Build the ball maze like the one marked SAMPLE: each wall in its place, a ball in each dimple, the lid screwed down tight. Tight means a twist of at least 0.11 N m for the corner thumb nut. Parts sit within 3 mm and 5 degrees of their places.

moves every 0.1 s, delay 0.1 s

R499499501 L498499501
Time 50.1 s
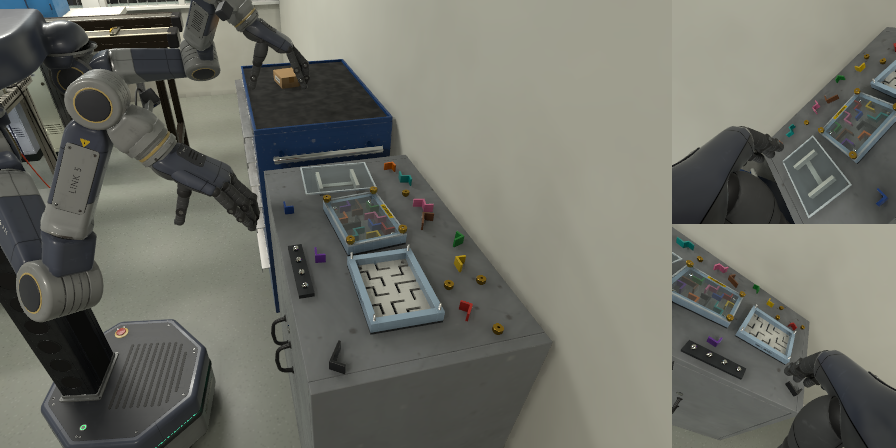C536 R450605391500600500600500507096t515488623i521606624m504606625r487607622l472604602e392620367 L466585494500600500400500493096t515512623i521394624m504394625r487393622l472396602e409585543

L491500509e495499514
L479503522e487495533
L471505531e479492545
L469504534e473489548
L470504533e468485547
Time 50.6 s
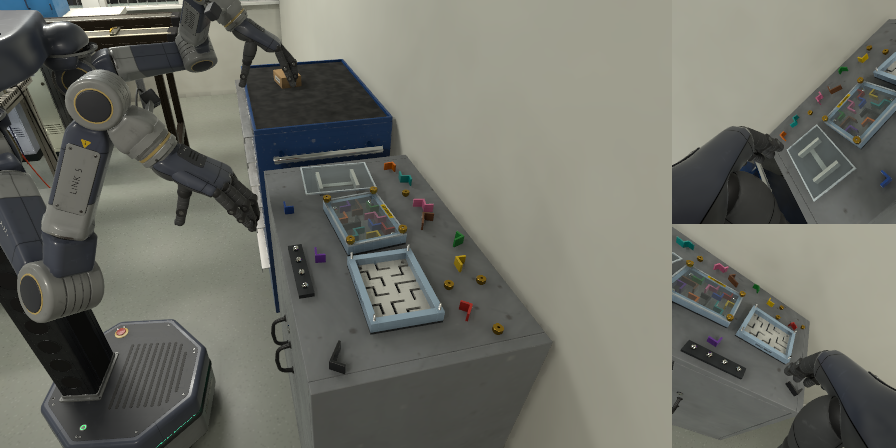C536 R450605391500600500600500507096t515488623i521606624m504606625r487607622l472604602e393620367 L458587504500600500400500493096t515512623i521394624m504394625r487393622l472396602e403583555

L470505532e464485544
L470505532e459485541
L469504532e459491535
L469504532e464504529
L471504532e465507525
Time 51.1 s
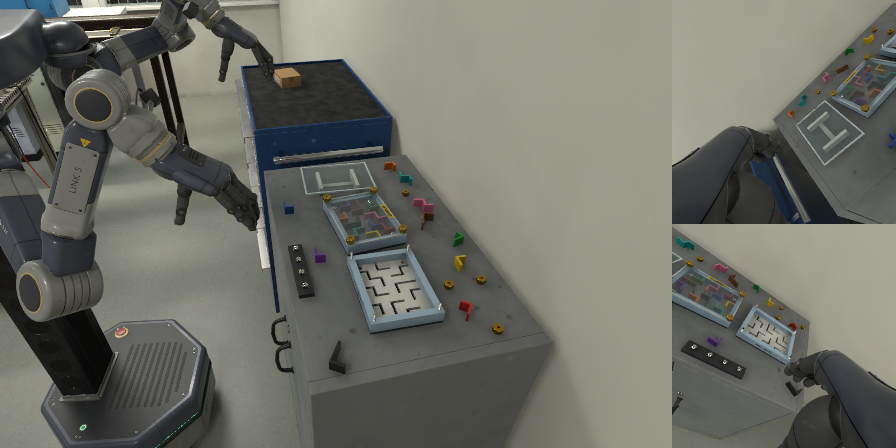C536 R450605391500600500600500507096t515488623i521606624m504606625r487607622l472604602e393620367 L440590523500600500400500493096t515512623i521394624m504394625r487393622l472396602e379577582

L471504533e459504524
L470504532e459507521
L469504531e462514517
L469504532e456510515
L470505532e451508513
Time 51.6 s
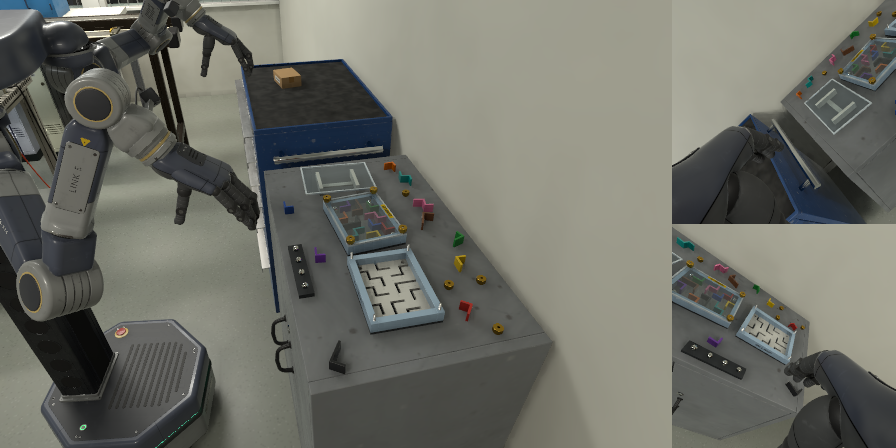C536 R450605391500600500600500507096t515488623i521606624m504606625r487607622l472604602e393620367 L425593539500600500400500493096t515512623i521394624m504394625r487393622l472396602e361581591

L471506532e455514509
L478505524
L490502510
hold
hold
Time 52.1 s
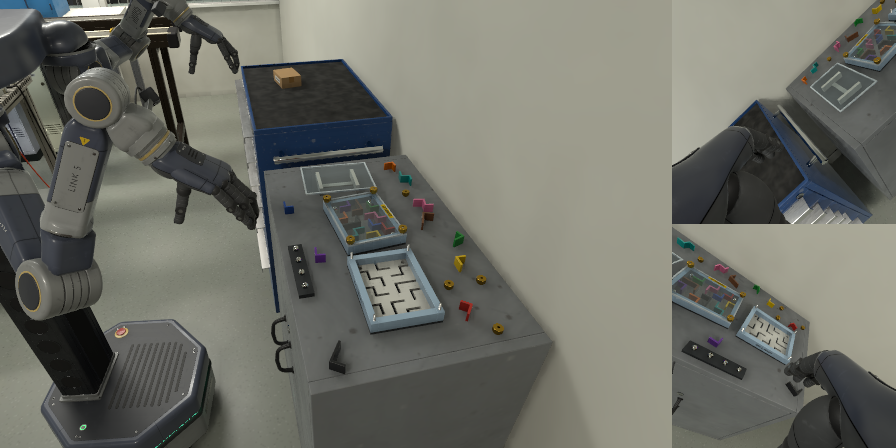C536 R450605392500600500600500507096t515488623i521606624m504606625r487607622l472604602e393620368 L415595551500600500400500493096t515512623i521394624m504394625r487393622l472396602e342587595

hold
L498499500
hold
L497498500
L497499500
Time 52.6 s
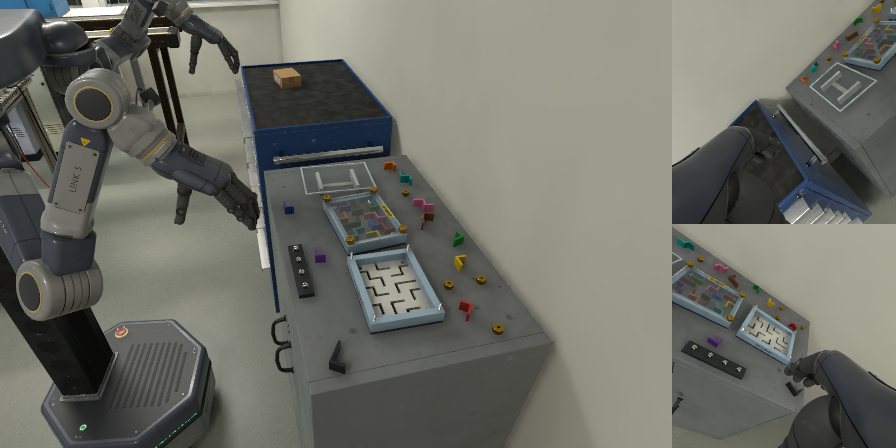C536 R450605391500600500600500507096t515488623i521606624m504606625r487607622l472604602e393620368 L415595551500600500400500493096t515512623i521394624m504394625r487393622l472396602e342587595

L498499500
hold
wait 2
Ri499500500m500495500r500499500
Ri497500500m500471496r500482501l500495503
Ri495500500m501447477r501452490l503467506
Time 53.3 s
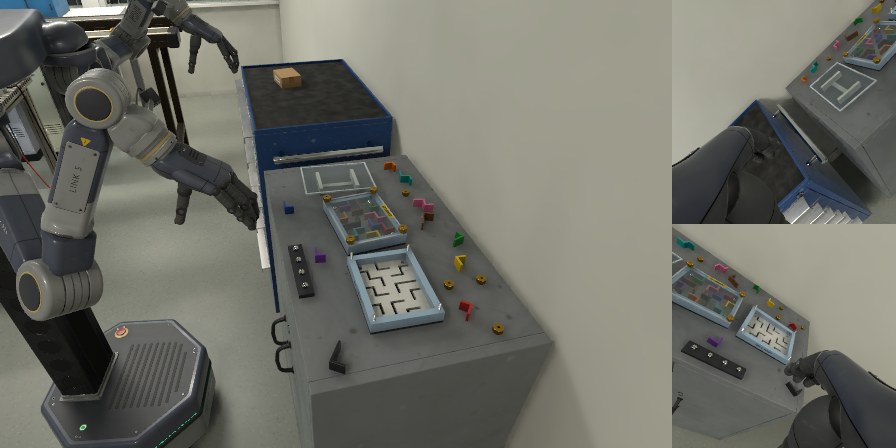C536 R450605391500600500600500507096t515488623i521606624m504602625r487605622l472604602e393620368 L415594551500600500400500493096t515512623i521394624m504394625r487393622l472396602e342586595

Rm502448460r502438461l507440489
Ri497500500m502470456r502457449l507443460
Rm501490472l502472455
Rm500499489r501498481
Rm500499497l500503491
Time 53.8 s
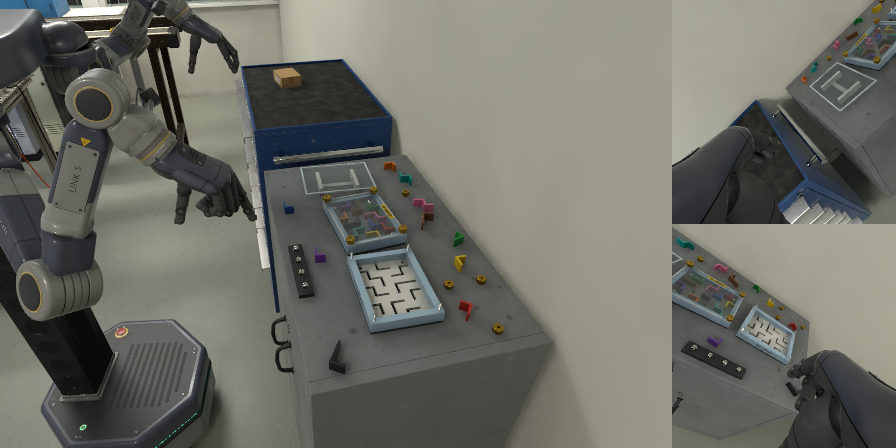C536 R450605391500600500600500507072t515488623i515605624m506544576r490540570l478539564e393620368 L415594551500600500400500493096t515512623i521394624m504394625r487393622l472396602e342586595

Rr500500496l501500496
B505499504
B513496512
B523494520
B533492528
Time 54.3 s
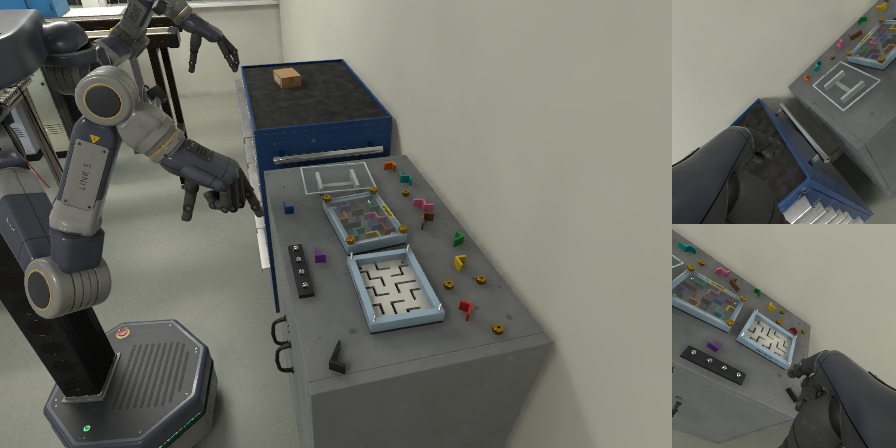C536 R455604394500600500600500510071t515488623i515605624m506543575r490540566l479539560e397620368 L415594553500600500400500490096t515512623i521394624m504394625r487393622l472396602e342586595

B541490535
B547488541
B552488545
B555488547
B555487548
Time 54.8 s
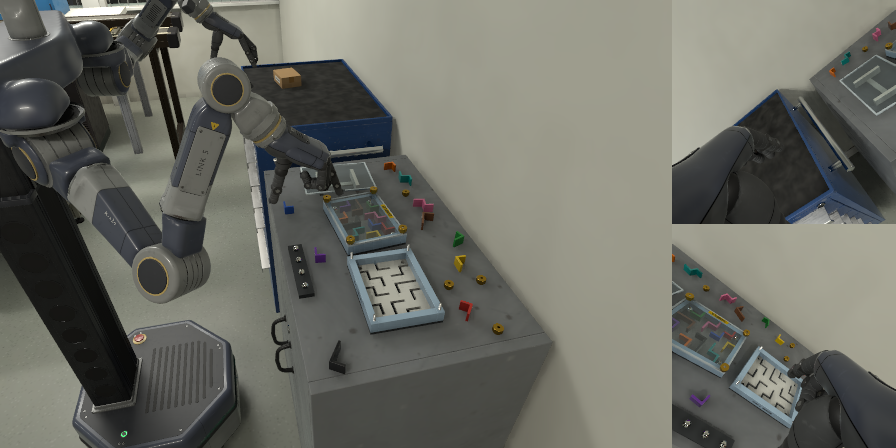C536 R491605411500600500597500524071t515488623i515605624m506543575r490540566l479539560e433620377 L428594562500600500403500476096t515512623i521394624m504394625r487393622l472396602e348586594

B554487547
B551488544
B546489539
B539491533
B531493527
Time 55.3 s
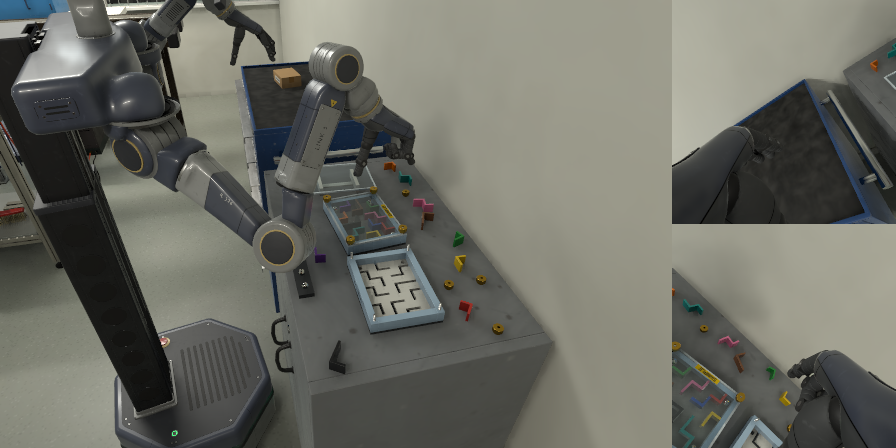C536 R528605439499600500591500541071t515488623i515605624m506543575r490540566l479539560e482620397 L440595577500600500409500459096t515512623i521394624m504394625r487393622l472396602e356586593

B521495519
B511497510
hold
hold
hold
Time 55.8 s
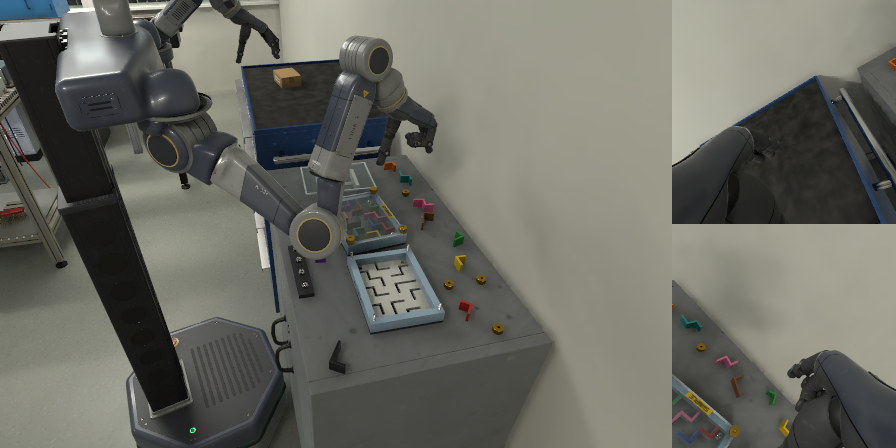C536 R534605445500600500590500544071t515488623i515605624m506543575r490540566l479539560e490620402 L441594580500600500410500456096t515512623i521394624m504394625r487393622l472396602e357587593

hold
hold
hold
hold
hold
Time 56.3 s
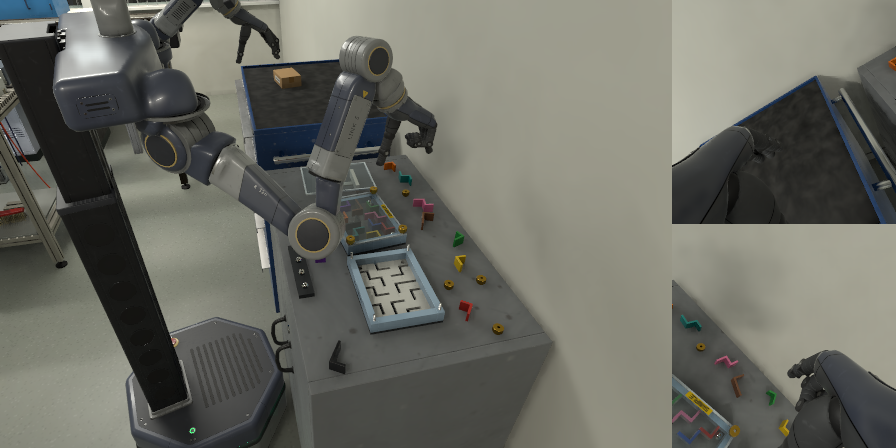C536 R535605446500600500590500544071t515488623i515605624m506543575r490540566l479539560e490620402 L442595580500600500410500456096t515512623i521394624m504394625r487393622l472396602e357586593

hold
R499500500 L499498499
R500501500e498500500 L500495500e501495500
Re496499500 L500491500e501491500
Re494498499 L499489499e501489500
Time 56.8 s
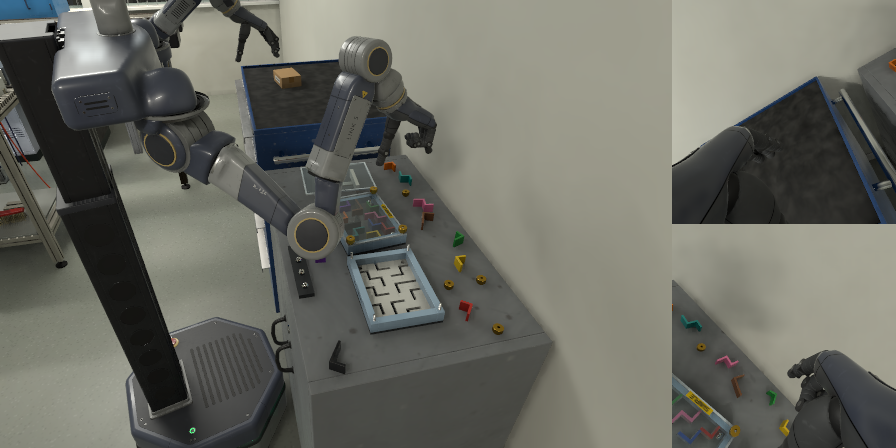C536 R535605446500600500590500544071t515488623i515605624m506543575r490540566l479539560e490620402 L442593580500600500410500456096t515512623i521394624m504394625r487393622l472396602e357586593

Re492498499 L498486499e501487500
Re491497500 L499484499e501484500
Re490497500 L499482499e501482500
Re489496500 L499481499e501481500
Re488495500 L499479499e501480500
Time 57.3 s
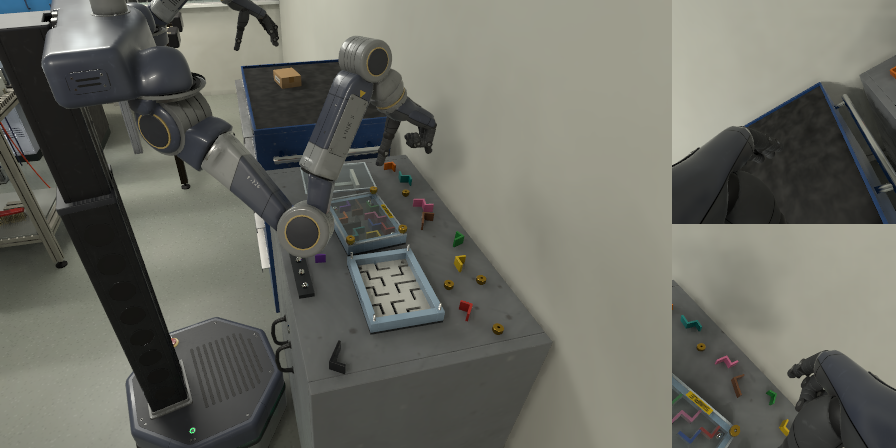C536 R535605446500600500590500544071t515488623i515605624m506543575r490540566l479539560e486618401 L441584580500600500410500456096t515512623i521394624m504394625r487393622l472396602e357577593

Re488495500 L499479499e501479500
Re488495500 L499480499e501480500
Re488495501 L499480500e501481500
Re489494501 L499481500e501482500
Re490495501 L499484499e500484500
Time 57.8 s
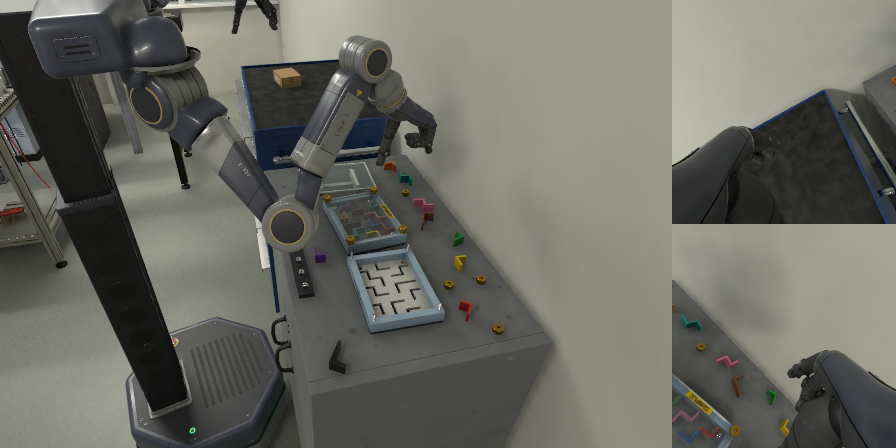C536 R535605446500600500590500544071t515488623i515605624m506543575r490540566l479539560e479615401 L441573580500600500410500456096t515512623i521394624m504394625r487393622l472396602e357566593

R499499499e492495501 L499486499e500486500
Re494495501 L499488499e501489500
L499491499e501492501
Re498498501 L499495499e501496500
hold
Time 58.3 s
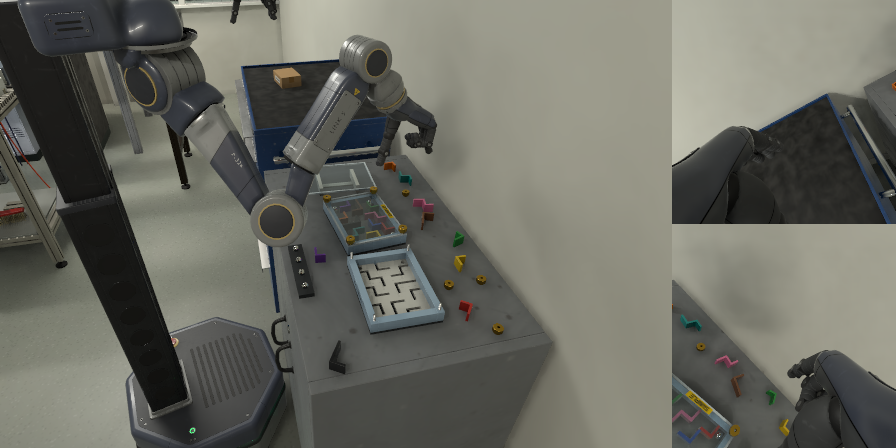C536 R535605446500600500590500544071t515488623i515605624m506543575r490540566l479539560e474613402 L441567580500600500410500456096t515512623i521394624m504394625r487393622l472396602e357559593

hold
hold
hold
R504510505500506500500t500502501i500494502
R509522511500512500500t500509501i500491501
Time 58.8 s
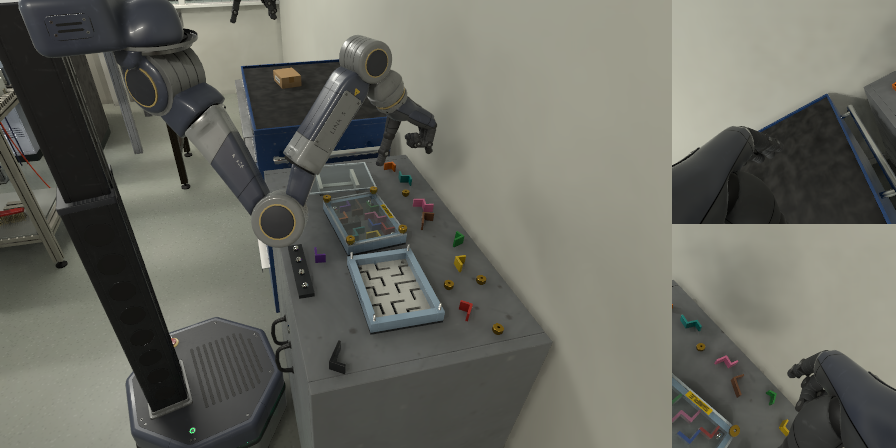C536 R536607446500600500591500541070t515488623i515604624m506543575r490540566l479539560e474614403 L441567580500600500410500456096t515512623i521394624m504394625r487393622l472396602e357559593

R511527514500515500500t500512501
R512527514500515500500t500513501i500493500
R512526513500515499500i500490500
R511525512500515499500i500490500
R511526512500514499500t500503498i500488500
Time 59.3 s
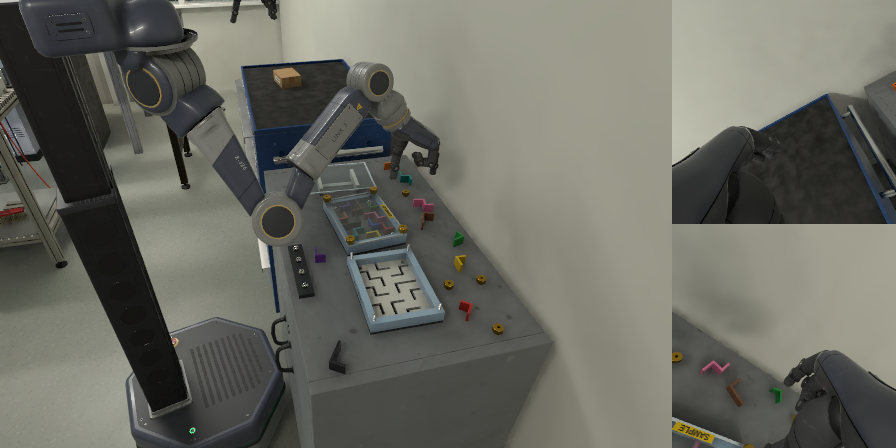C536 R543622454499600500599500514047t515504625i515587625m506543575r490540566l479539560e471619410 L442567580500600500410500456096t515512623i521394624m504394625r487393622l472396602e357559593

R512526512500514500500t500508499i500488500
R512526513500515500500t500510500i500488500
R512526514500515499500t500511500i500488500
R512526515500515499500t500511500i500489500e505498512
R511523514500514500500t500509500i500495500
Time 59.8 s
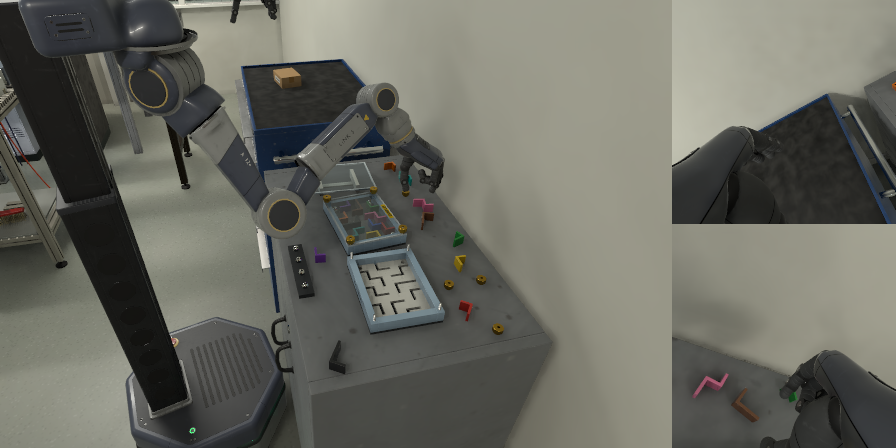C536 R550637462499600500599501486024t515517624i515569626m506543574r490540566l479539560e472620417 L441567580500600500410500456096t515512623i521394624m504394625r487393622l472396602e357559593

R506513507500508499500t500510500i500496500
R501504501t500501499i500496499l500500499
R499500499t501511497i502485496m500500498r500500498l500500498
Rt500504500i500499500m500501500r500500499l500500499
Rt500502501i499504501
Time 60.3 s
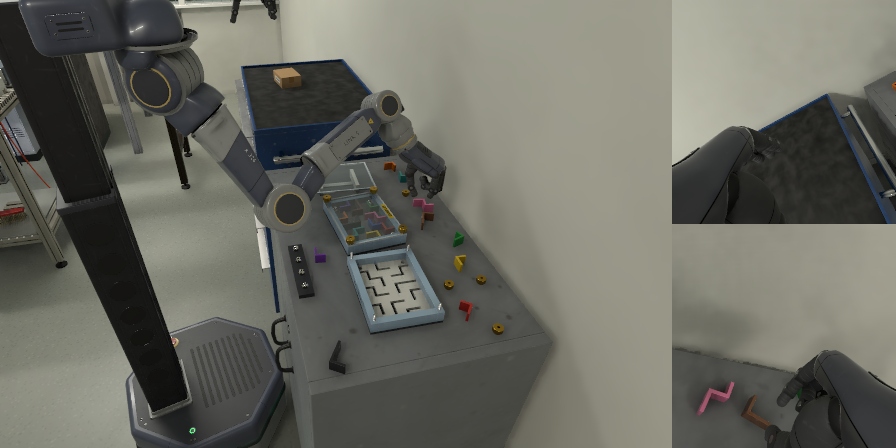C536 R552640464500600500598500479006t516529623i517558623m506543573r490540565l478539559e473620419 L441567580500600500410500456096t515512623i521394624m504394625r487393622l472396602e357559593

Rt500497501i499505501m500500501r500500501
R499499499t500510497i501490497m500500498r500500499l501500499
Rt499501500i499501500m500499500r500500501l501500501
hold
Rm500500501l500500501
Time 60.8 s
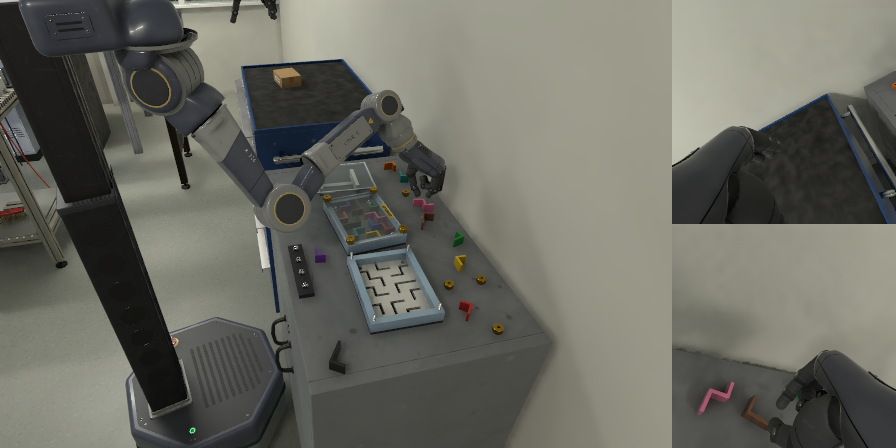C536 R552640464500600500598500479005t515531623i516560624m506543574r490540566l479539559e473620419 L441567580500600500410500456096t515512623i521394624m504394625r487393622l472396602e357559593

R499499499t500498501
hold
R501509499
R504527498500499501500
R504533498500498501500
R502524498
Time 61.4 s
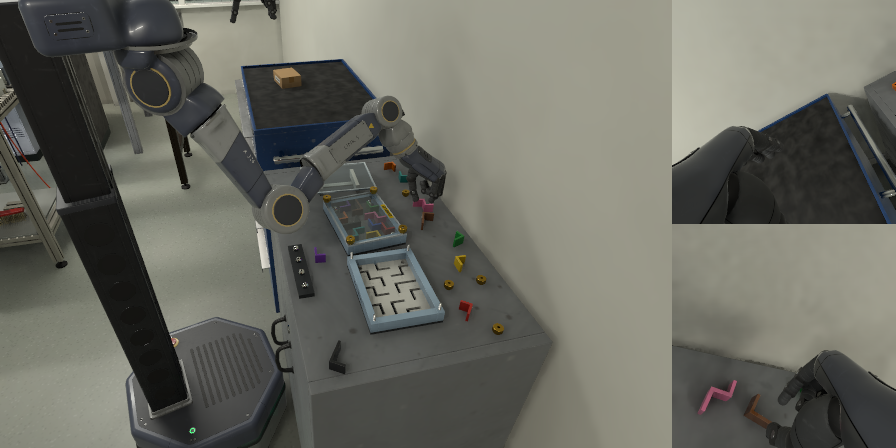C536 R553648464499600500598501480011t515528625i515564625m506544574r490540566l479539560e470622419 L441567580500600500410500456096t515512623i521394624m504394625r487393622l472396602e357559593

R500516498
R499513498
R499510498
hold
hold
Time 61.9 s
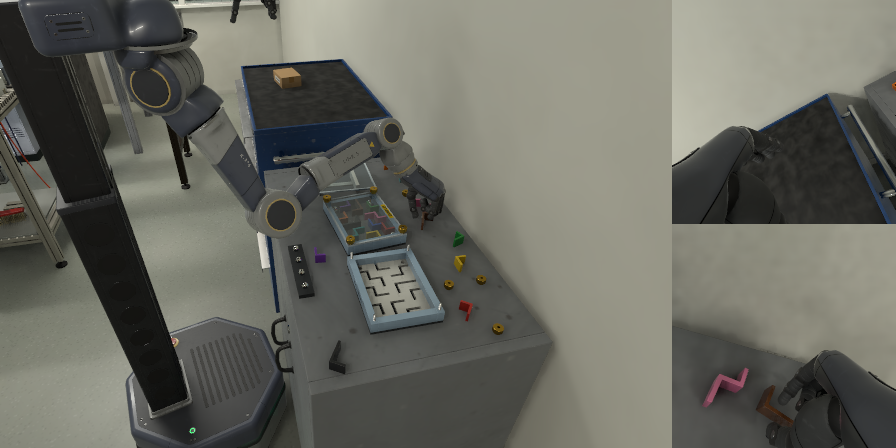C536 R553656464499600500598501480011t515528625i515564625m506544574r490540566l479539560e468623419 L441567580500600500410500456096t515512623i521394624m504394625r487393622l472396602e357559593

hold
R499501500
R499502500500500499500
hold
hold
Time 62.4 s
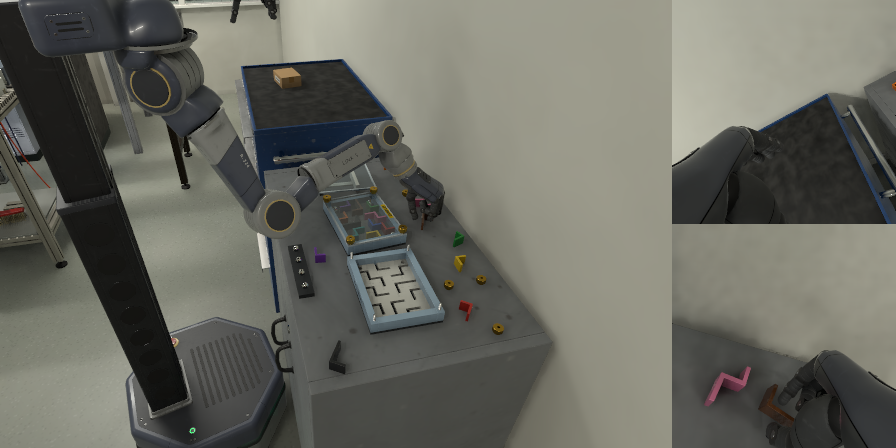C536 R553657464500600500598500480011t515528625i515564625m506544574r490540566l479539560e467623420 L441567580500600500410500456096t515512623i521394624m504394625r487393622l472396602e357559593

hold
Rt500506500i500497501
hold
Rt500506500i500495500
Rt500505500i501493500
Rt500505500i501494500
Rt500505500i501494500
